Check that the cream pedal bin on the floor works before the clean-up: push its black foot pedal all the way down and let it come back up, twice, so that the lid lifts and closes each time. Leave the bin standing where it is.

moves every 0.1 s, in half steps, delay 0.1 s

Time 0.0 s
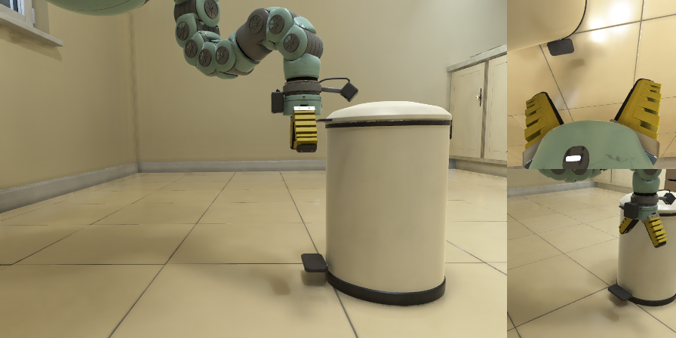C506 R525506405500600500496500400087e494458430

hold
R500504500
R500516500e500516500
R500530500e500532500
R498544501e498544501
R498554501e498548501
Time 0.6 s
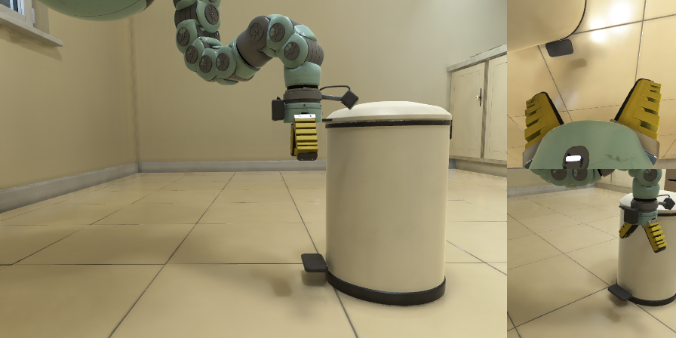C506 R525510405500600500496500400087e494462430

R498554501e498548501
R500548500e500546500
R502542499e500544500
R502544499e500544500
R500544500e500544500
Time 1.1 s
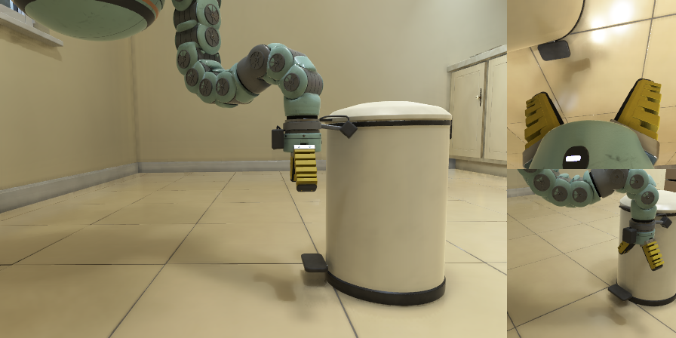C506 R525524405500600500496500400087e493474430

R500544500e500544500
R500540500e500542500
R500530500e500538500
R500514500e500524500
R500504500
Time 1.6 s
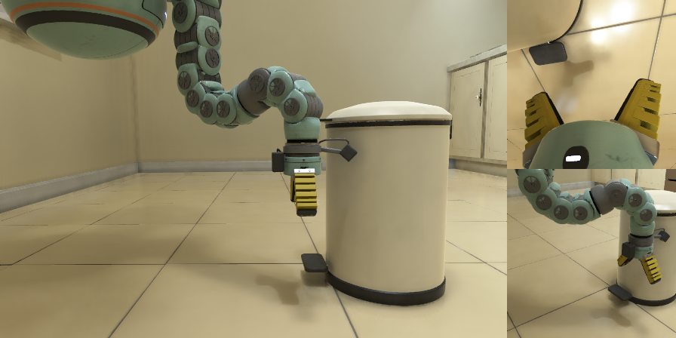C506 R525533405500600500496500400087e494485430

hold
hold
hold
hold
hold
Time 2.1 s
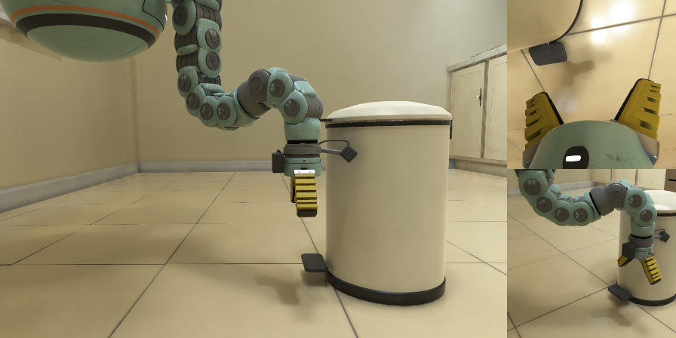C506 R525533405500600500496500400087e494486430

hold
hold
hold
hold
R500502503500500497460
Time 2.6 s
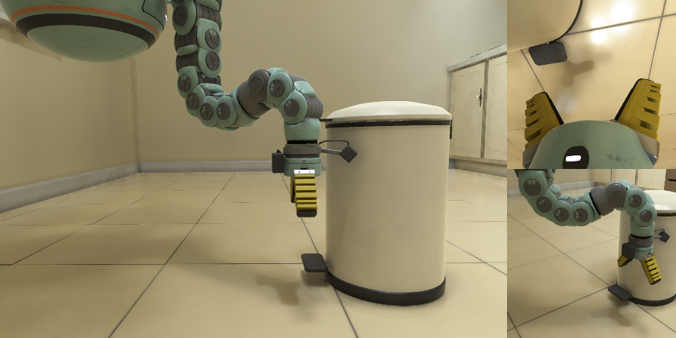C506 R525533405500600500496500400087e494486430

R501506507499500496460
R501512514499500493460
R502518519500500490500
R503522523501500484500
R504526528499500483460
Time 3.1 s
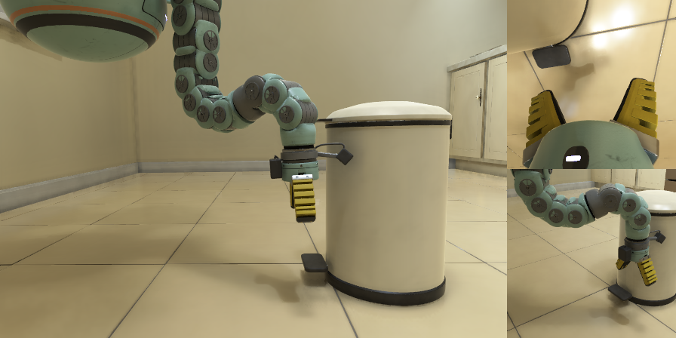C506 R525536408506600500496500400078e491487433

R504530535500500480460
R505532539498500478460
R509532538497500477460
R511534540498500478460
R512534539498500478460
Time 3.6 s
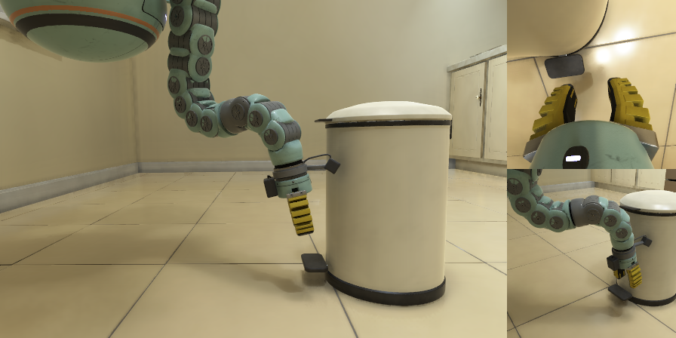C506 R527544417524597499496500400042e483491443

R514534537498500478462
R515534539499500483500
R515532539501500484500
R515530536499500486500
R514528532499500488500
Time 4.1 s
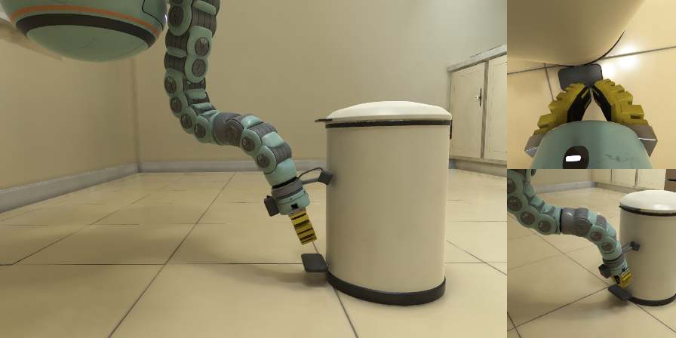C506 R530553427539592499496501400000e479494451

R516522523
R513518520
R511512514
R507506509
R502504503
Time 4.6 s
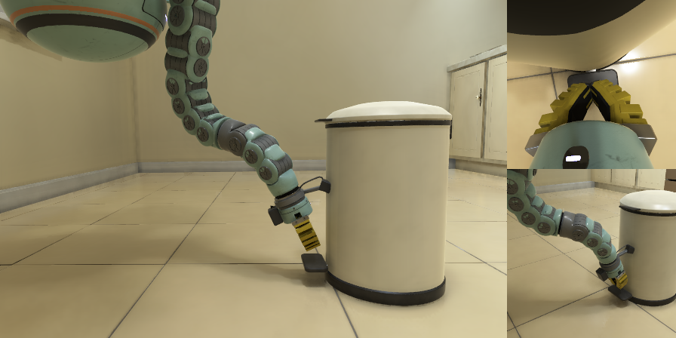C506 R534558433542591499496500400000e479495454

R498502501
hold
hold
R500508500
R503516500
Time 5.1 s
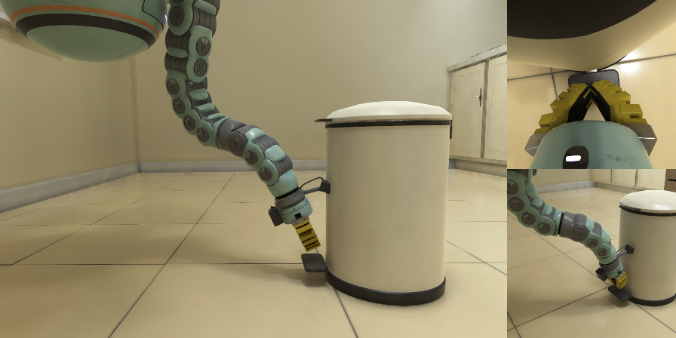C506 R534559433542591499496500400000e479495454

R500518500
R500518500
R500516500
R501516502
R501516502
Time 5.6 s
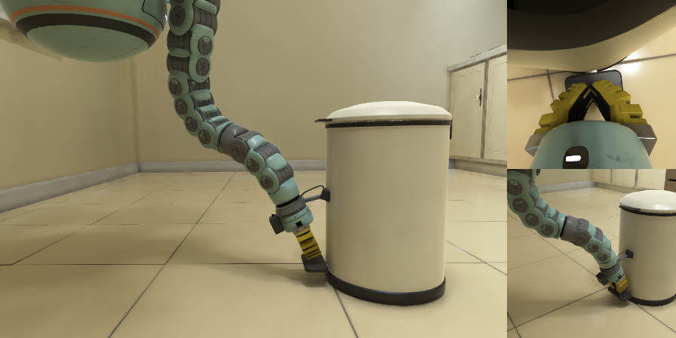C506 R534563433542591499496500400000e481497453

R500516500
R502514499
R502518499
R502522499
R502522499
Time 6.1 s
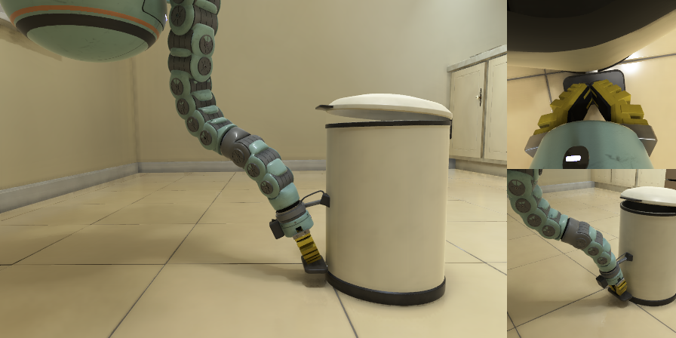C506 R534566433542591499496500400000e481498452

R502520499
R502518499
R502516499
R503514500
R503514500
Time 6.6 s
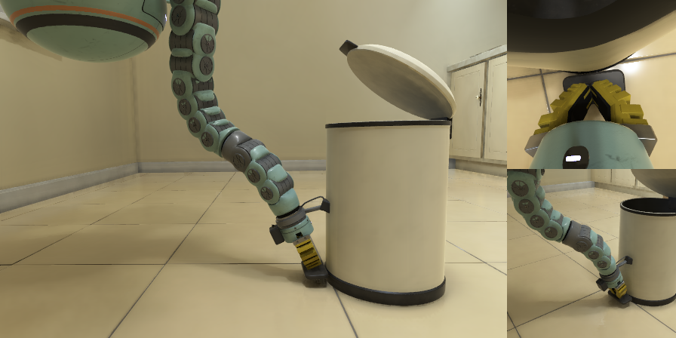C506 R534569433542591498496500400000e482499450

hold
R503510500
hold
hold
hold
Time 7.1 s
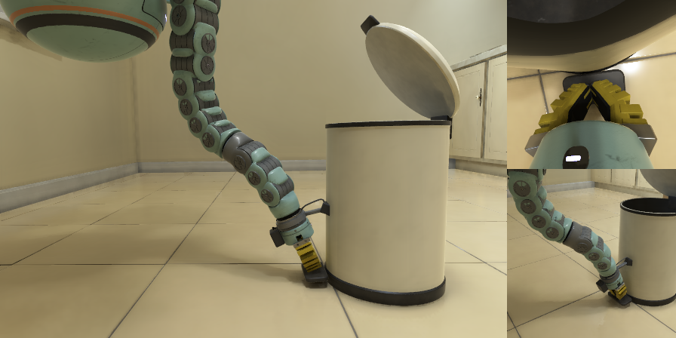C506 R534571433542591499496500400000e483499450

hold
R502508499
R502512499
R502514499
R502512499
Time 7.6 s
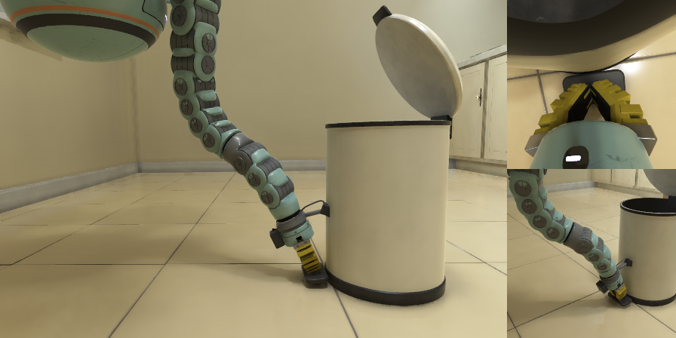C506 R534572433542591499496500400000e483499449

R502510499
R502510499
hold
R500510500
hold
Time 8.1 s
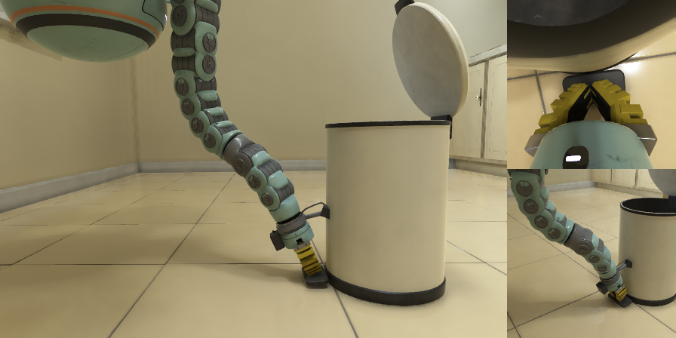C506 R534572433542591499496500400000e484499449

hold
R500506500
R502502499
R502498499
R502494499
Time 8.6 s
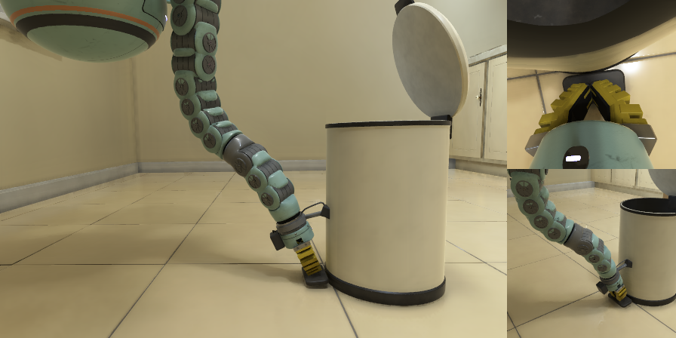C506 R534572433542591499496500400000e483499449

R502490499
R502488499
R503486500
R501486502
R501486502
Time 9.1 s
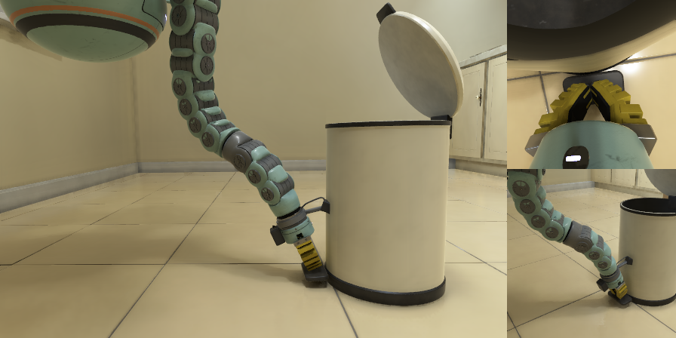C506 R535569433542591498496500400000e483499450

R500486500
R500486500
R498488501
R500488503
R501488502
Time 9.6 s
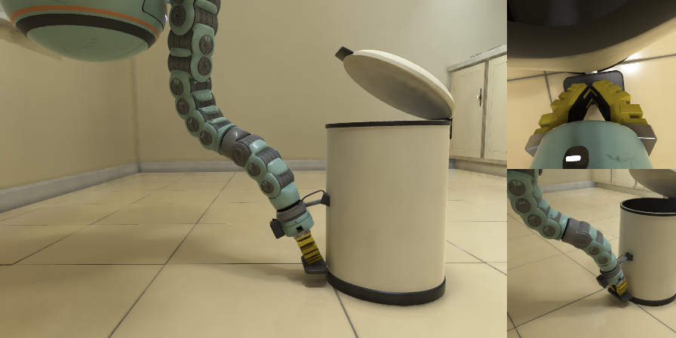C506 R534565433542591499496500400000e481498452

R502488499
R502490499
R502492499
R500494500e505496509
R500496500e503496508
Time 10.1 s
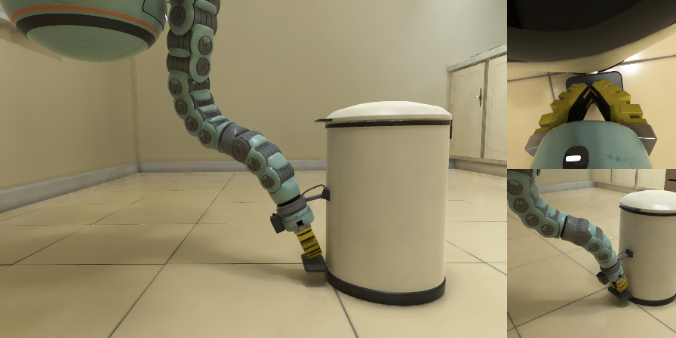C506 R535563433542591499496500400000e481497453

hold
hold
hold
R500502500
R500506500
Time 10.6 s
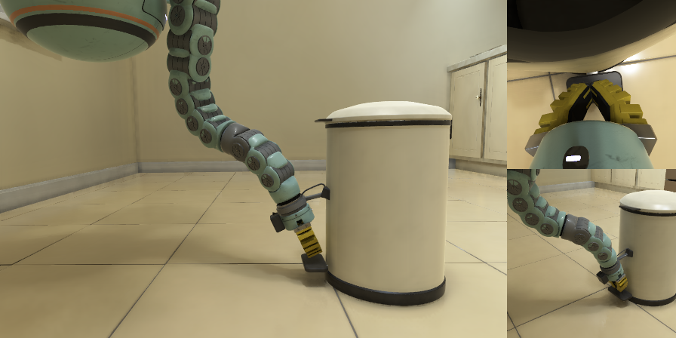C506 R535562433542591499496500400000e481496453

R500508500
R500510500
R500510500
R500512500
R499512498
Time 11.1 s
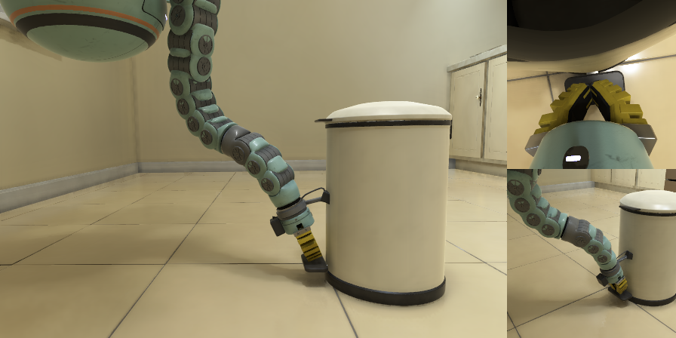C506 R535565433542591499496500400000e482497453

R499514498
R499518498
R499522498
R499524498
R499524498
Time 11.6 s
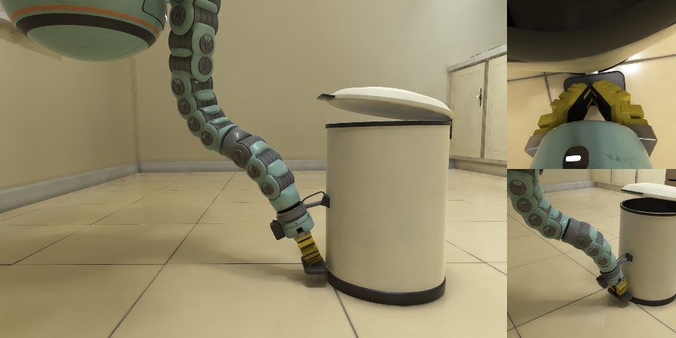C506 R535567433542591499496500400000e482498452

R499522498
R499522498
R497522500
R497522500
R497518500
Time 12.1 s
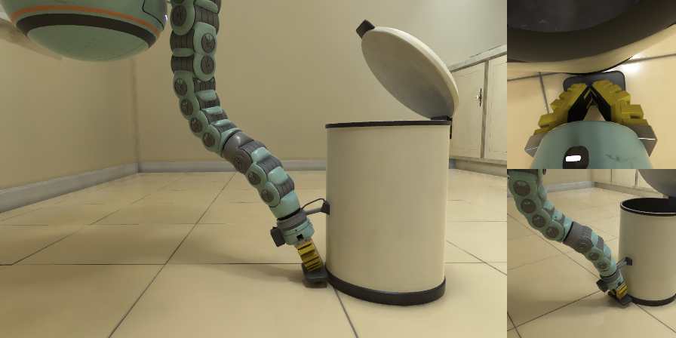C506 R535571433543590498496500400000e483499450

R497516500
R497514500
R497514500
hold
hold
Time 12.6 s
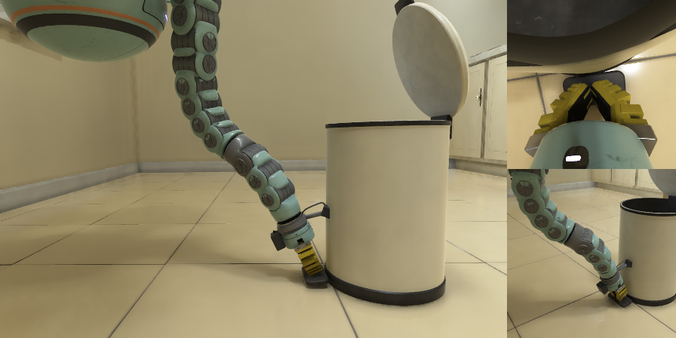C506 R535572433543590498496500400000e484499449

R497506500
R497502500
R497496500
R497492500
R497490500
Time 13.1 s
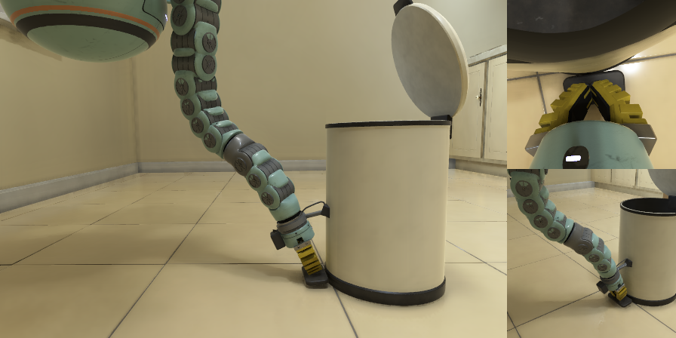C506 R535572433542591499496500400000e484499449

R500488500
R500488500
R500488500
R500490500
R500488500
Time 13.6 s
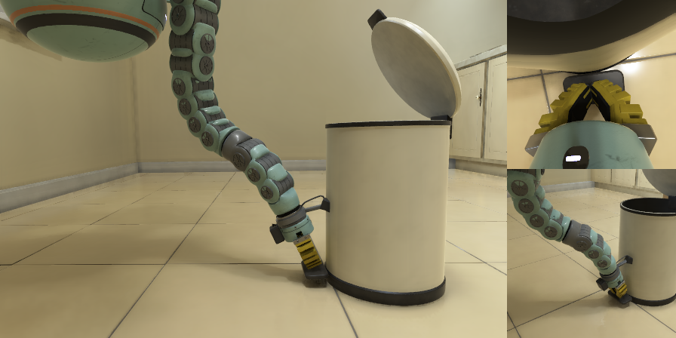C506 R534568433542591499496500400000e482498451

R500488500
R500488500
R501490502
R501488502
R500488500
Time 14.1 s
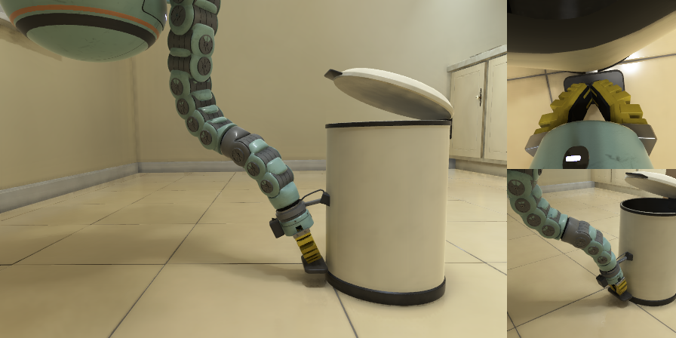C506 R534565433542591499496500400000e481497452

R500486500
R500488500
R499490498500500500540
R496490498500500500540
R493486498500500503540
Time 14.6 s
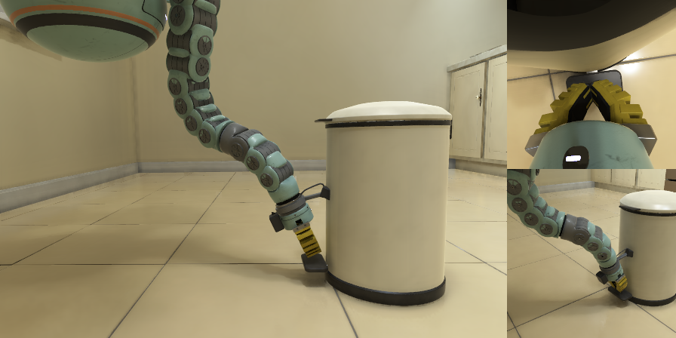C506 R534562433542591499496500400000e480496453

R490484497500500503540
R488484497501500504540
R486484495501500504540
R485480494499500506540
R484478492501500507540
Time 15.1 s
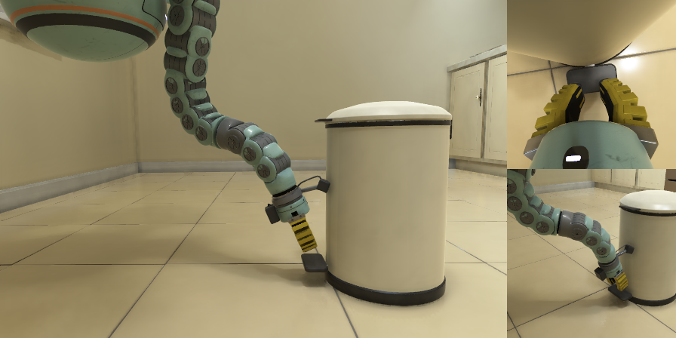C506 R531557432539592499496500400029e478495454

R481480492501500507540
R477480487500500510540
R473480488500500510536
R470480488501500512500
R471480485501500512500e497490500
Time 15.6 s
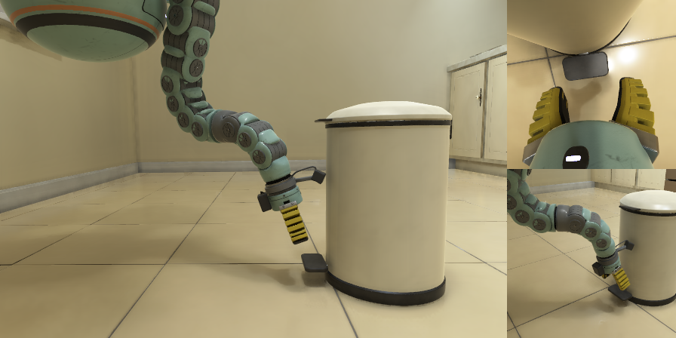C506 R525551429532595499496500400071e476493454

R472482486501500512500
R475482487500500510500
R476484488499500511500
R477488490500500510500
R486494495501500507500
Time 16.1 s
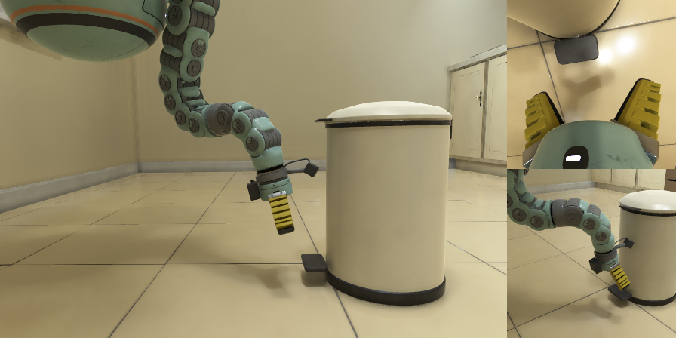C506 R518546426523597499496500400087e475490453

hold
hold
hold
R500498500
R499498498
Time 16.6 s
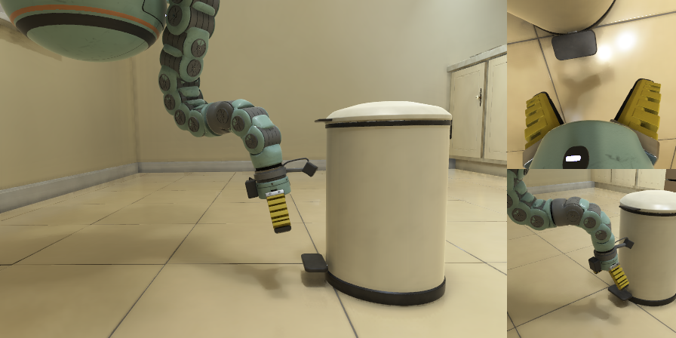C506 R517546426521598499496500400087e475490453

hold
hold
hold
hold
hold
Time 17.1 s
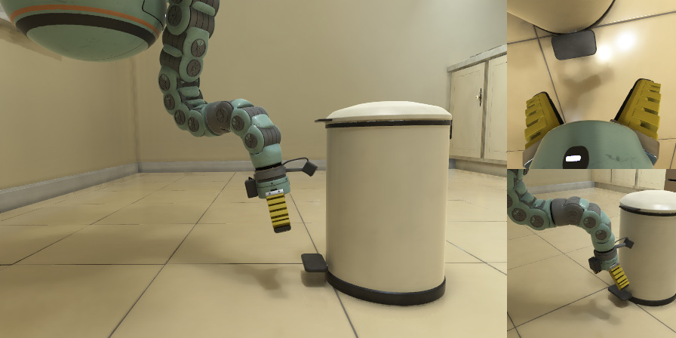C506 R517546426521598499496500400087e475490453

hold
hold
hold
hold
hold
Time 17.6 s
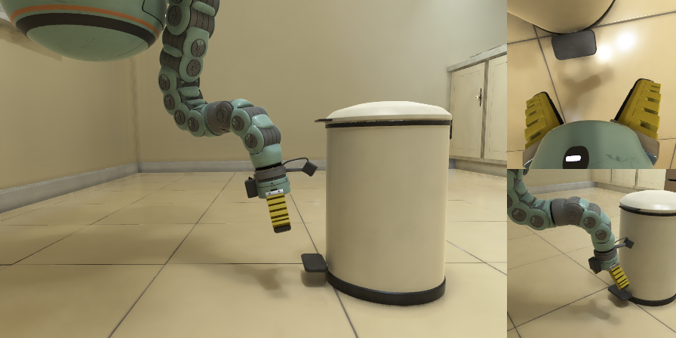C506 R517546426521598499496500400087e475490453

hold
hold
hold
hold
hold
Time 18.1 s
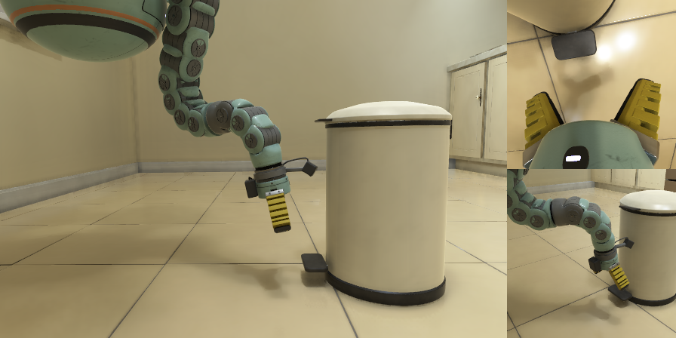C506 R517546426521598499496500400087e475490453

done
